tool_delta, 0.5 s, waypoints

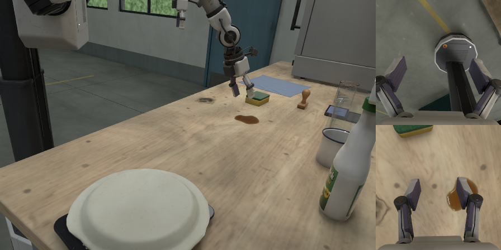R 223 280 913, 40 91 8, 58 -18 -79, 58. L -31 117 1427, 0 100 0, 17 0 -98, 96. Camera 346, 3 42 91, 100 -8 0

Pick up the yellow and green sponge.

R586475529528526488500 L500501500
